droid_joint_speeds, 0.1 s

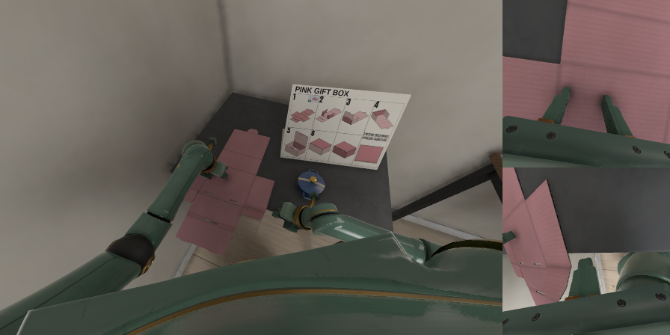R joints -6 45 -44 125 30 -58 106, 291 -142 859, 43 40 -81, -41 -71 -57, 0. L joints 30 2 -34 78 46 -96 27, 503 49 868, 27 -18 -95, -57 -82 0, 50. Torso joints 435. Base. Camera 106 -14 1461, 56 -11 -82, -19 -98 0

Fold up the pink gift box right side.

[0.00, 0.00, 0.00, 0.01, -0.01, -0.01, 0.00, 1.00, -0.01, 0.00, 0.00, 0.01, 0.00, 0.00, 0.00, 0.54, 0.000, 0.000, 0.000, 0.00]
